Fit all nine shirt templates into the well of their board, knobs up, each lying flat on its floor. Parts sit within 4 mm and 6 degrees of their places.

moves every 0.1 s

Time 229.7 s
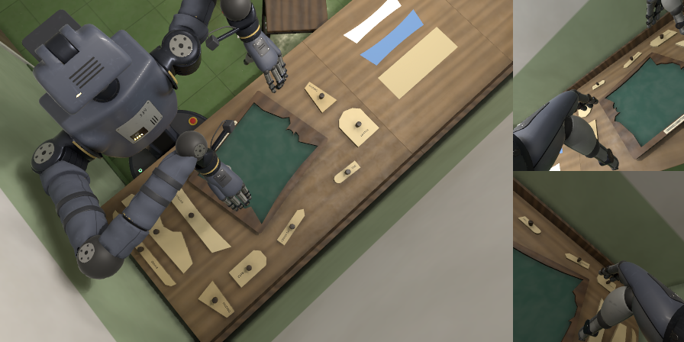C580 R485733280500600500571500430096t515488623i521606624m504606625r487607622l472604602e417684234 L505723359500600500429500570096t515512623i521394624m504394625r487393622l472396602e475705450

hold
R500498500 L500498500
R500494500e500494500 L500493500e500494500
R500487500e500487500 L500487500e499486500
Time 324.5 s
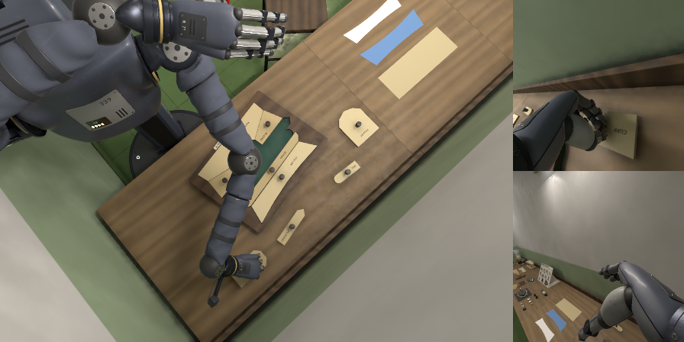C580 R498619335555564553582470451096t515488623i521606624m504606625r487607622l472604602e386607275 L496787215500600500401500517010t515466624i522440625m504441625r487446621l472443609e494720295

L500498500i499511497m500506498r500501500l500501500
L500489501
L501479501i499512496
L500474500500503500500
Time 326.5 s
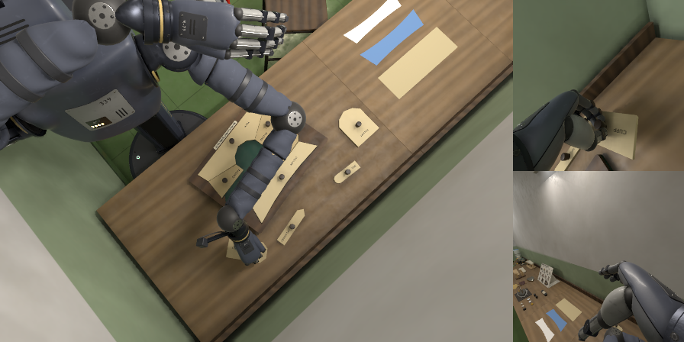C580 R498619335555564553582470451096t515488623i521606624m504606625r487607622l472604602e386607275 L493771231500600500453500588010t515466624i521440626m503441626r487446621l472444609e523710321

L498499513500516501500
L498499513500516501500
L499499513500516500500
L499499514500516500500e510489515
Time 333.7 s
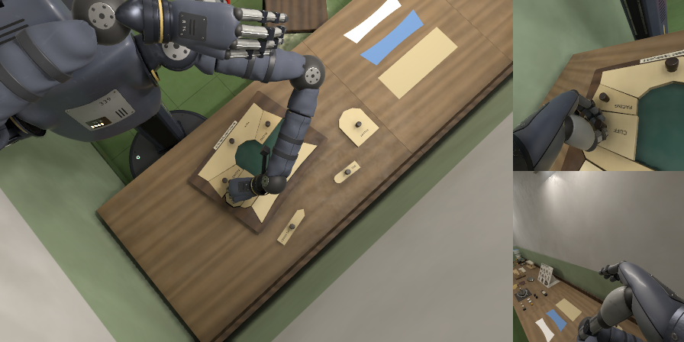C580 R498619335555564553582470451096t515488623i521606624m504606625r487607622l472604602e386607275 L489784284500600499600500505010t516467624i521441625m504442625r487446621l472444609e534698347

L500502500
L500501500
hold
hold
L499501499
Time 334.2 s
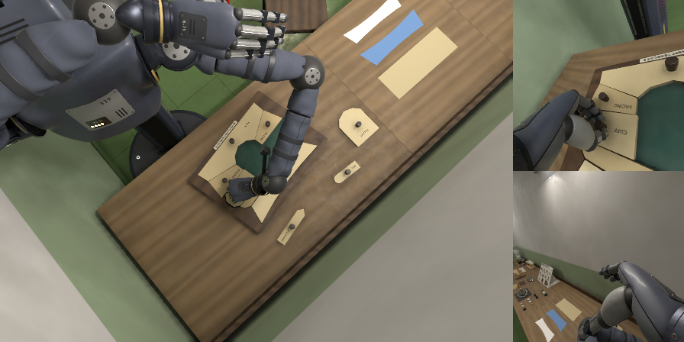C580 R498619335555564553582470451096t515488623i521606624m504606625r487607622l472604602e386607275 L489784284500600499600500506010t516467624i521441625m504442625r487446621l472444609e534698347

L498502498500501500500t500484496
hold
hold
hold
Lt500487496i499508498m500503499
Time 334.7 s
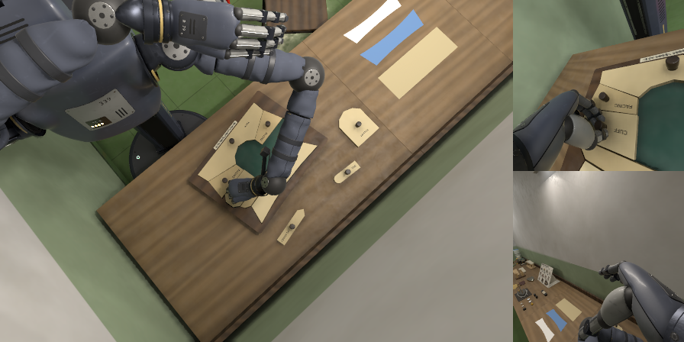C580 R498619335555564553582470451096t515488623i521606624m504606625r487607622l472604602e386607275 L488784283500600499600500505012t516468625i521441625m504442625r487446621l472444609e534699347

Lt500496498i500503499m500501499
Lt500501500i500499500m500499500r500499500l500499500
Lt500502500i500498500m500498500r500497500l500497500
Lt500503500i500496500m500497500r500496500l500496500
Lt500504500i500496500m500496500r500495500l500495500
Lt500508500i500490500m500490500r500486500l500490500
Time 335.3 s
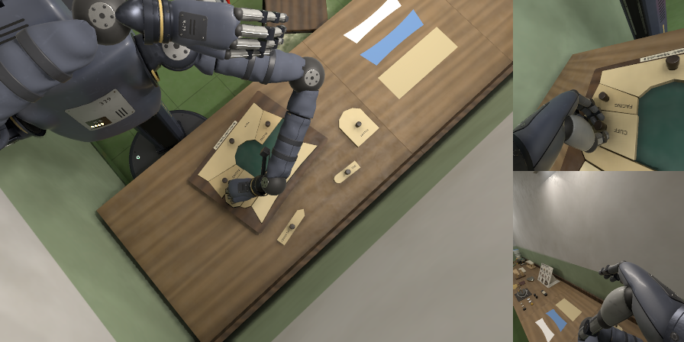C580 R498619335555564553582470451096t515488623i521606624m504606625r487607622l472604602e386607275 L488785283500600499600500505020t516472625i521437625m504438625r487442621l472439609e534699346

Lt500506500i500492500r500487500
Ll500491500
Lr500496500l500493500
hold
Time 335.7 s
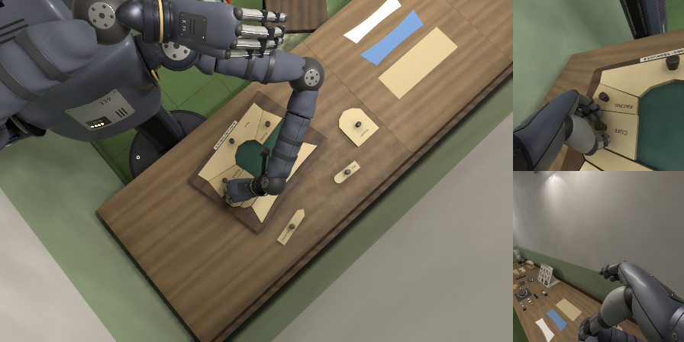C580 R498619335555564553582470451096t515488623i521606624m504606625r487607622l472604602e386607275 L488785283500600499600500505032t515477625i521430625m504430625r487430621l472428609e534699346

hold
hold
Lt500499500
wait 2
L500495500
L500489500
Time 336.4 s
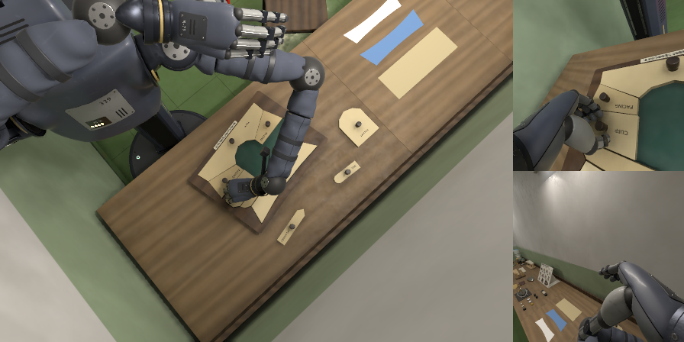C580 R498619335555564553582470451096t515488623i521606624m504606625r487607622l472604602e386607275 L488783283500600499600500505031t516476625i521430625m504430625r487429621l472427609e534698347

L500479500
L500473500500499500500t499501500m500499500
L504478496500493500500
L511488492501487500500i500499500r500499500
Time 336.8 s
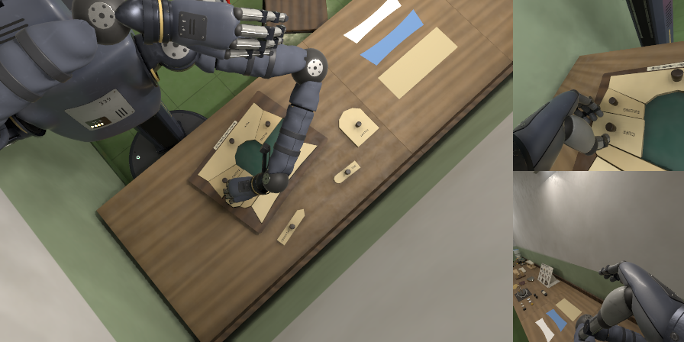C580 R498619335555564553582470451096t515488623i521606624m504606625r487607622l472604602e386607275 L489774282500600499599500512032t515477625i521430625m504429625r487429621l472427609e535695350

L520495486501484500500
L527497480500483500500t500501500m500499500l500499500e501495500
L532498477500483501500
L534498475501483500500i500499500r500499500
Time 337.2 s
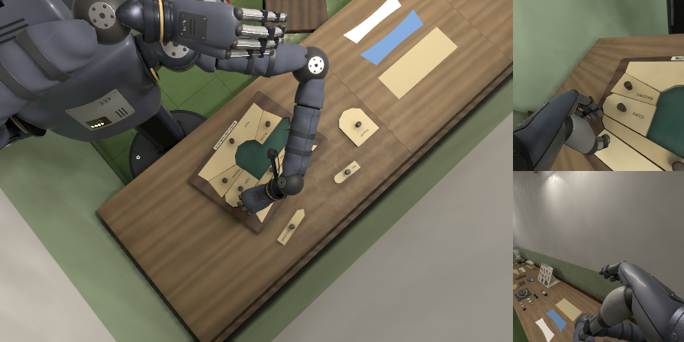C580 R498619335555564553582470451096t515488623i521606624m504606625r487607622l472604602e386607275 L501773273500600500593500536034t515478625i521429625m504428625r487428621l472426609e536693350

L535500476501483500500
L535501476500483500500t500501500m500499500l500499500
L535501476500483500500
L536500475500484499500i500499500r500499500
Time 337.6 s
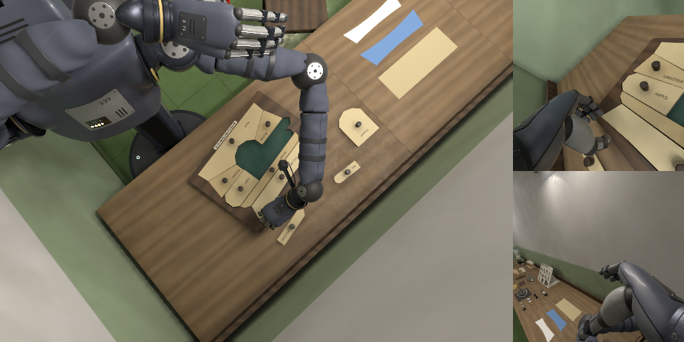C580 R498619335555564553582470451096t515488623i521606624m504606625r487607622l472604602e386607275 L517773263499600501581500558036t515478625i521428625m504428625r487427621l472425609e535694347

L536500474499484499500e499501485
L534501474499484500500t500501500m500499500l500499500
L529502478500483500500
L523504483500483499500
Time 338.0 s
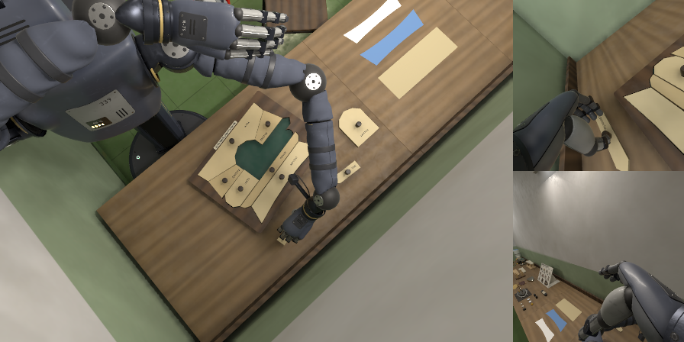C580 R498619335555564553582470451096t515488623i521606624m504606625r487607622l472604602e386607275 L530774252499600500565500576037t515479625i521427625m504427625r487427621l472425609e534696340

L514514490500488499500
L506524496500493499500
L501525499
L499520500
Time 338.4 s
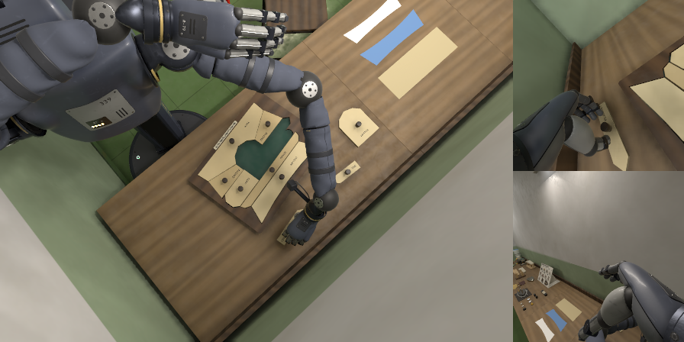C580 R498619335555564553582470451096t515488623i521606624m504606625r487607622l472604602e386607275 L533783250500600501557500582037t515479625i521427625m504427625r487427621l472425609e532700337

L499514500499499500500e498505496
L500510501
L500506500500500500500
L499504500
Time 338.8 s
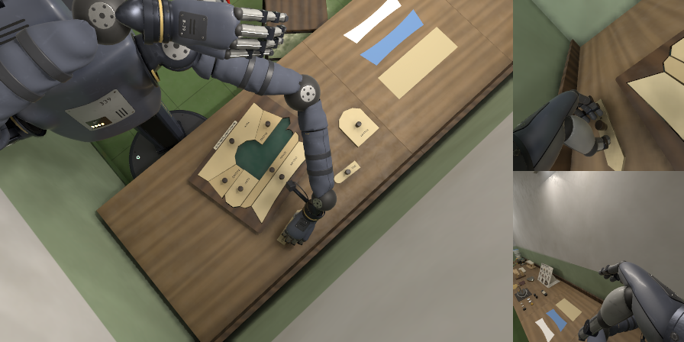C580 R498619335555564553582470451096t515488623i521606624m504606625r487607622l472604602e386607275 L533787250500600500557500582037t515479625i521427625m504427625r487427621l472425609e531702336

L499502499
hold
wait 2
Lt500494500i500504500m500505500r500505500l501505500
hold
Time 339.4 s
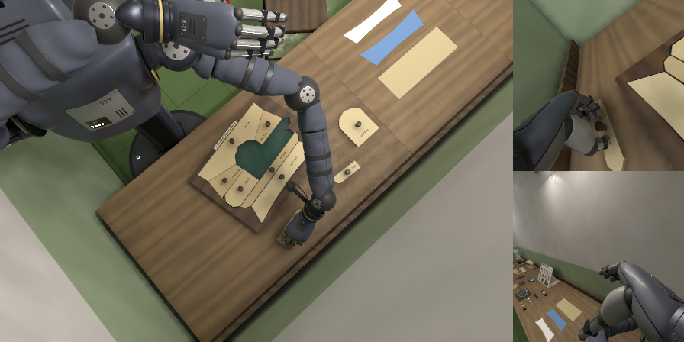C580 R498619335555564553582470451096t515488623i521606624m504606625r487607622l472604602e386607275 L533787250500600500557500582036t515478625i521428625m504427625r487427622l472425609e531702336

Li500504500m500505500r500505500l500505500
Lt500495500i500504500m500505500r500505500l500505500
Lt500495500i500504500m500505500r500505500l500505500
Lt500495500i500504500m500505500r500505500l500505500
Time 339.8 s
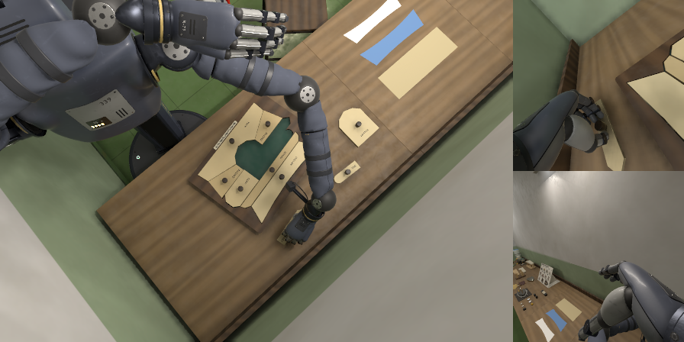C580 R498619335555564553582470451096t515488623i521606624m504606625r487607622l472604602e386607275 L533787250500600500557500582022t515471625i521433625m504434625r487434622l472432609e531702336

Lt500495500i500504500m500505500r500505500l500505500
Lt500495500i500504500m500505500r500505500l500505500
Lt500495500i500504500m500505500r500505500l500505500
Lt500500499i500505500m500501500r500505500l500505500
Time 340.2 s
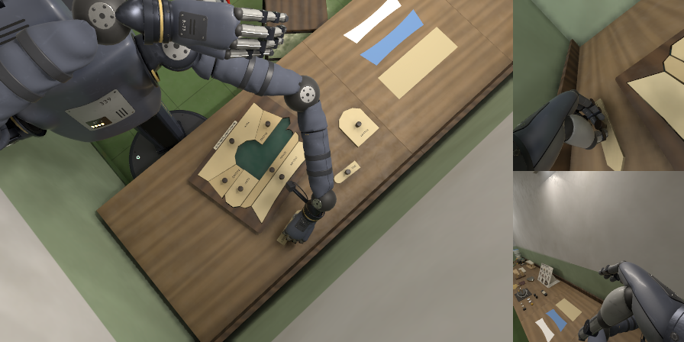C580 R498619335555564553582470451096t515488623i521606624m504606625r487607622l472604602e386607275 L533787250500600500557500582013t515467625i521438625m504439626r487440622l472438609e531702336

Lt500500499i500505500r500505500l500505500
Lt501493498i499502499m500502499r500503500l500503500
Lt501485496i499503498m500504498
hold
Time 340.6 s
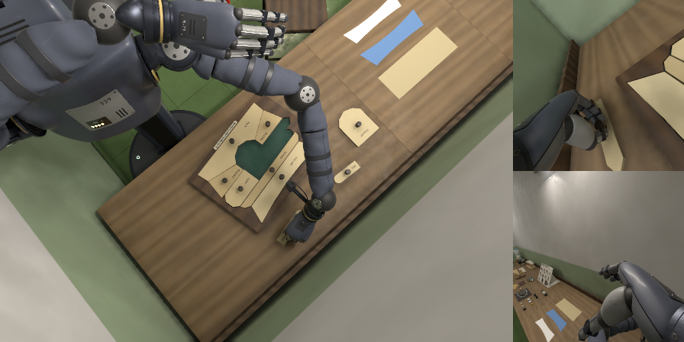C580 R498619335555564553582470451096t515488623i521606624m504606625r487607622l472604602e386607275 L533787250500600500557500582012t515466624i521439625m504439625r487445622l472443609e531702336

Lt501486496i500506498
L499494500i500507498m501505498
L499485500m501506498
L499476503
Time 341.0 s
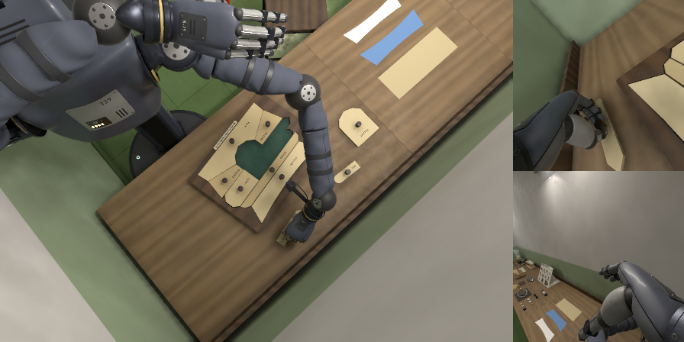C580 R498619335555564553582470451096t515488623i521606624m504606625r487607622l472604602e386607275 L533784250500600500557500582011t515465624i521438625m504439625r487445622l472443609e532701337

L498470509
L496473520
L494482533500501500500
L493491541i499508498
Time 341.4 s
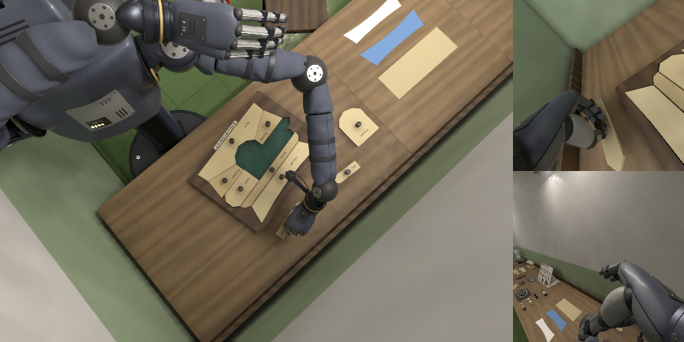C580 R498619335555564553582470451096t515488623i521606624m504606625r487607622l472604602e386607275 L531774259500600500557500582011t515465624i521438625m504439626r487445622l472443609e535694348

L493496543e503485538
L493498543t501485495i499509497m500507497
L493498543t500487496i499508498m500506498
L493498543t500485495i499509497m500507497
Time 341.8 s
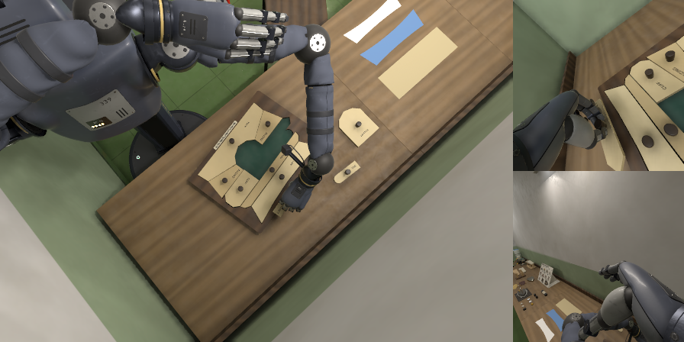C580 R498619335555564553582470451096t515488623i521606624m504606625r487607622l472604602e386607275 L528773277500600500557500582011t515465624i521439625m504439626r487445622l472443609e536688365

L494498543500501500500t500487496i500507498m501506498
L494499543t501488496
L493500543
L493500543501501501500
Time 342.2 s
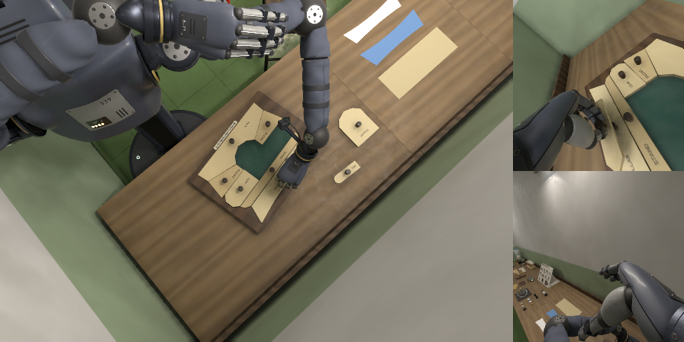C580 R498619335555564553582470451096t515488623i521606624m504606625r487607622l472604602e386607275 L526772296501600500558500581011t515465624i522439626m504439626r487445622l472443609e533682380

L493500541
L493500541
L493500542
L493500543e485484527
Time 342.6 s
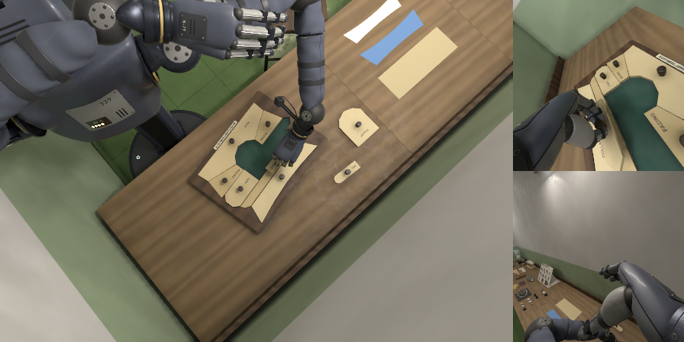C580 R498619335555564553582470451096t515488623i521606624m504606625r487607622l472604602e386607275 L523772314500600500559500581011t515465624i522439626m504439626r487445622l472443609e528674392

L493500543
L494504540
L496512535
L498518523500499501500
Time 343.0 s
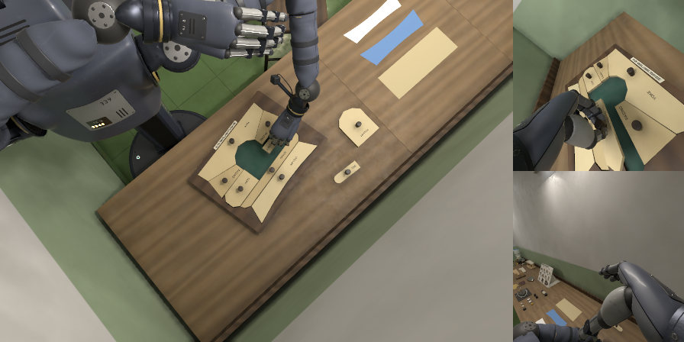C580 R498619335555564553582470451096t515488623i521606624m504606625r487607622l472604602e386608275 L521774331500600500559500581011t515465624i522439626m504439626r487445622l472443609e522669400

L499520510
L500515502501500500500
L501507500
hold
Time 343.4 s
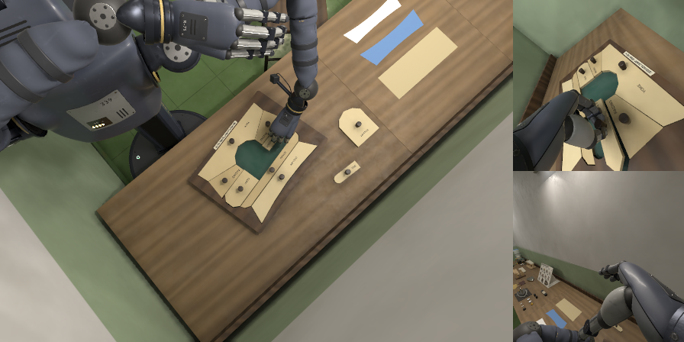C580 R499619335555564553582470451096t515488623i521606624m504606625r487607622l472604602e386608275 L521781334499600500558500582011t515465624i522439626m504439626r487445622l472443609e523671399

hold
hold
L498500502499500500500
L498501503498499500500
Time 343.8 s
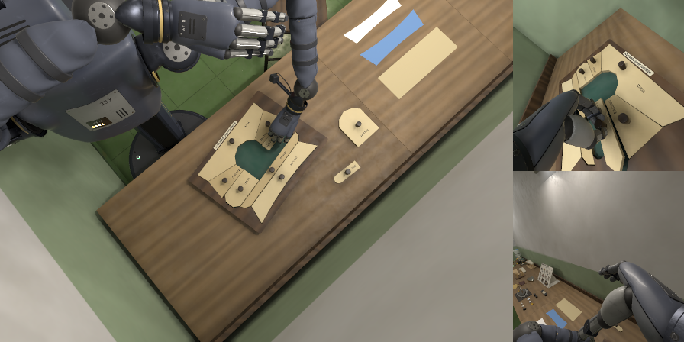C580 R498619335555564553582470451096t515488623i521606624m504606625r487607622l472604602e386608275 L520781334499600500558500581011t515465624i522439626m504439626r487445622l472443609e523671399

hold
L499502501
L499503500
L500504500
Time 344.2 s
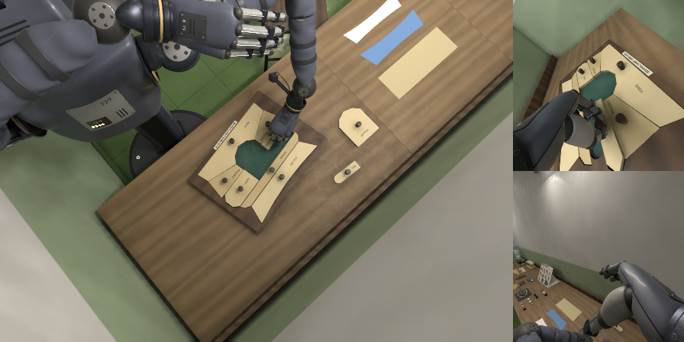C580 R498619335555564553582470451096t515488623i521606624m504606625r487607622l472604602e386608275 L520782335499600499557501582011t515465624i522439625m504439626r487445622l472443609e523672399

L501504500t500489497m500507497
L500505501
L499505502t501487496i499508497m500508496
L499505503t502485495i499508497
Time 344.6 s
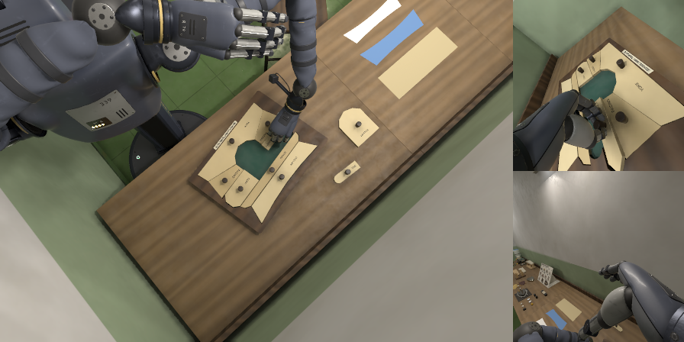C580 R498619335555564553582470451096t515488623i521606624m504606625r487607622l472604602e386608275 L520783334499600499557502582010t514465624i522440625m503439626r487445622l472443609e524672399

Lt502483494i499509497m501509496
hold
hold
L500501503
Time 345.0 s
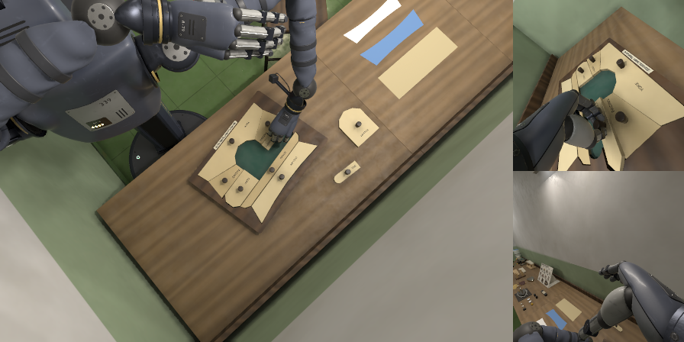C580 R498619335555564553582470451096t515488623i521606624m504606625r487607622l472604602e386608275 L520783335499600498557502582010t514464624i521440625m503439626r487445622l472443609e524673399

L501499502
L501499501
L501499500
L501501500t501490497i499506498m501508496
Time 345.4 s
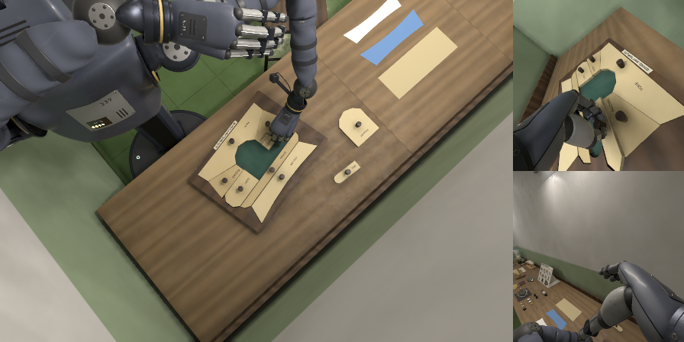C580 R498619335555564553582470451096t515488623i521606624m504606625r487607622l472604602e386608275 L521783335499600499557501582010t515464624i522440625m503439626r487445622l472443609e523672399

L501502500
L500503500
L499503500t502487496i499507498
Lt501489497i499506498
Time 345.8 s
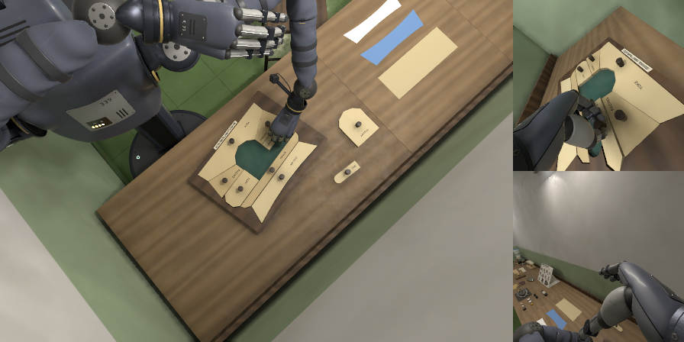C580 R498619335555564553582470451096t515488623i521606624m504606625r487607622l472604602e386608275 L521784335499600499557501582010t515465624i521440625m503439625r487445622l472443609e524673398

L500500500
L500500500
hold
Lt501491498i500504499m501505498
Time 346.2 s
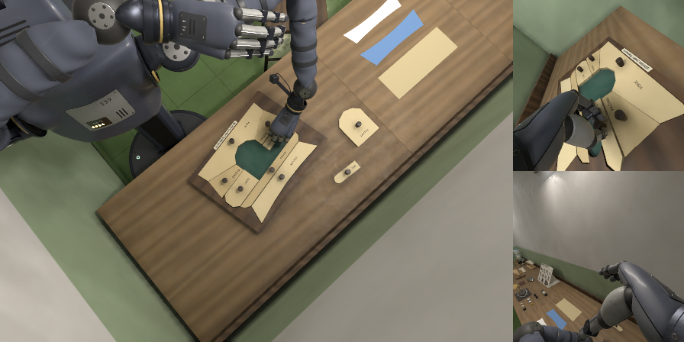C580 R498619335555564553582470451096t515488623i521606624m504606625r487607622l472604602e386608275 L521784335499600499557501582011t515465625i521440625m503439625r487445622l472443609e524673398

Lt500497499i500501499m500502499
Lt500501500i500499500m500499500r500499500l500499500
Lt500502500i500498500m500498500r500497500l500497500
Lt500503500i500497500m500497500r500496500l500496500
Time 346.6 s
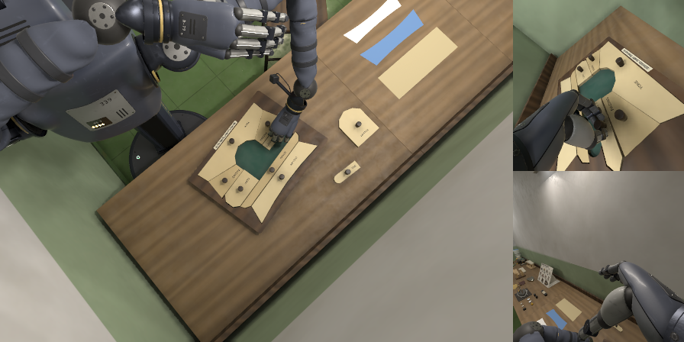C580 R498619335555564553582470451096t515488623i521606624m504606625r487607622l472604602e386608275 L521784335499600499557501582014t515467625i521438625m503438625r487444622l472442609e524673398

Lt500504500i500496500m500496500r500495500l500495500
Lt500510499i500491500m500492500r500491500l499488500
Li500494500r500491500l499488500
Lt500506500r500490500l501491500
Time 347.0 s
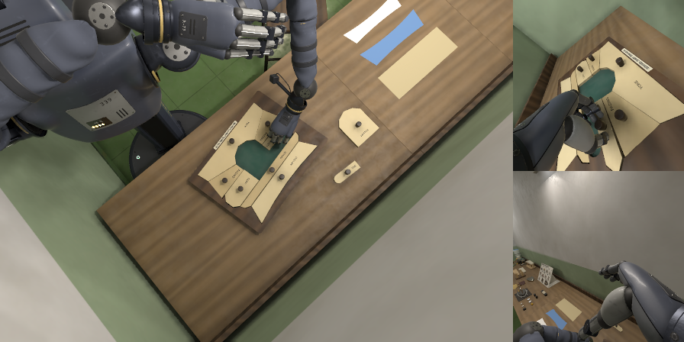C580 R498619335555564553582470451096t515488623i521606624m504606625r487607622l472604602e386608275 L521784335499600499557501582029t515475624i521430625m503431625r487435622l471431609e524673398

Lr500494500
Ll501499500
hold
hold
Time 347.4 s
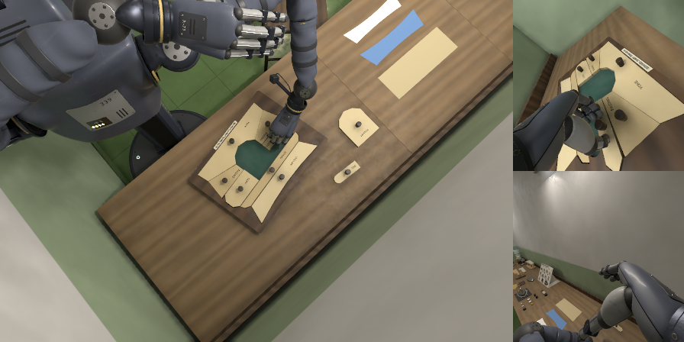C580 R498619335555564553582470451096t515488623i521606624m504606625r487607622l472604602e386608275 L521784335499600499557501582033t515477625i521430625m503429625r487429622l473427609e524673398

L500495500
L500489500
L500479500
L502473498500498500500i500499501l500499500
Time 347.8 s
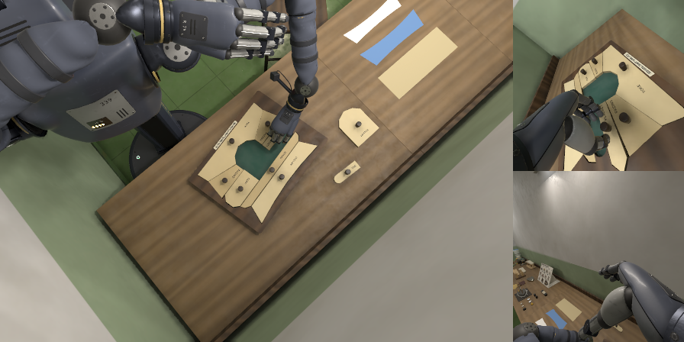C580 R498619335555564553582470451096t515488623i521606624m504606625r487607622l472604602e386608275 L521777335499600499557501582033t515477625i521430625m503429625r487429622l473427609e522670401

L514478487500494500500
L526488475501491500500i500499500r500499500
L533496468501491500500
L535499467501491500500t500501500m501499500r500499500l500499500
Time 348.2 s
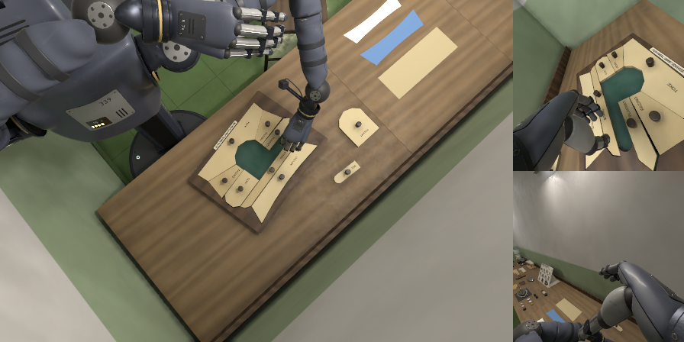C580 R498619335555564553582470451096t515488623i521606624m504606625r487607622l472604602e386608275 L532773324500600500547500588033t515477625i521429625m504429625r487428622l472426609e524671399

L534499467500491500500
L530499470500489500500m500499500
L526499475500485499500
L522500481500483499500
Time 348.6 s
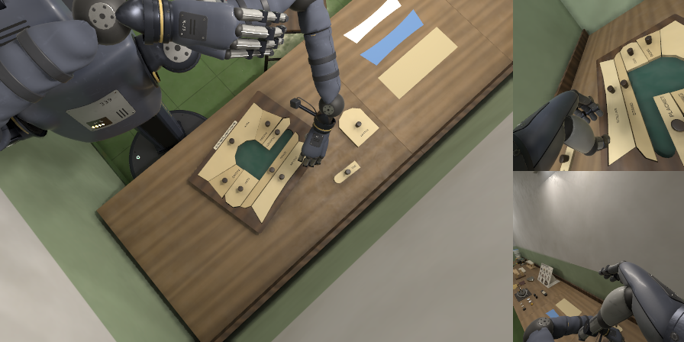C580 R498619335555564553582470451096t515488623i521606624m504606625r487607622l472604602e386608275 L545773312499600500529500596034t515478625i521429625m504428625r487428622l472426609e528676391

L521499483500481499500
L520499485500481499500
L519499486500481500500
L518500488500481500500
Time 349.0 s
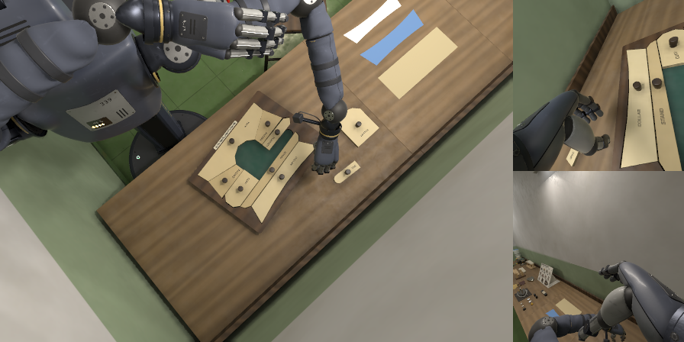C580 R498619335555564553582470451096t515488623i521606624m504606625r487607622l472604602e386608275 L553772306499600500501500600034t515478625i521429625m504428625r487428622l472426609e530677388

L518500489500481499500
L517500490500481499500
L516500491499481500500
L516500493500481500500
